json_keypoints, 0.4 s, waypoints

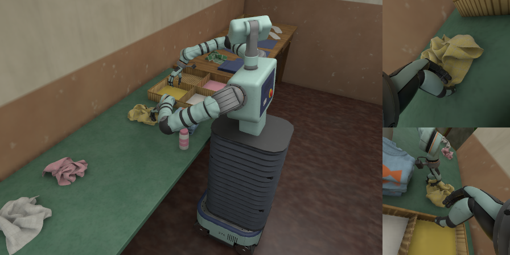R 540 -137 174, 0 0 -100, 45 89 0, 35, tips 13 16 104, 18 63 105, 4 63 105. L 559 70 13, 0 0 -100, -100 3 0, 16, tips 13 -24 104, 18 -53 106, 3 -52 105. Base. Camera -281 1218 1016, 37 -71 -60, -88 -47 2
{"right": {"points": [540.5, -136.9, 294.3, 527.6, -160.9, 174.3, 552.5, -112.1, 174.3], "thumb": [12.8, 15.7, 104.2], "index": [17.6, 63.2, 105.5], "middle": [3.9, 63.0, 105.2]}, "left": {"points": [558.7, 70.2, 132.7, 540.9, 70.5, 12.7, 576.8, 69.3, 12.7], "thumb": [13.0, -23.7, 104.2], "index": [17.6, -52.7, 105.6], "middle": [3.5, -51.6, 105.2]}, "base": [0.0, 0.0, 0.000]}

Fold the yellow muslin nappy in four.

{"right": {"points": [540.9, -136.8, 294.2, 527.9, -161.0, 174.2, 552.9, -111.9, 174.3], "thumb": [12.9, 15.3, 104.3], "index": [17.6, 63.8, 105.7], "middle": [3.8, 62.9, 105.2]}, "left": {"points": [558.5, 70.4, 130.1, 546.2, 70.8, 10.1, 569.7, 70.0, 10.0], "thumb": [13.1, -29.2, 104.3], "index": [17.6, -43.7, 105.7], "middle": [3.5, -44.0, 105.3]}}
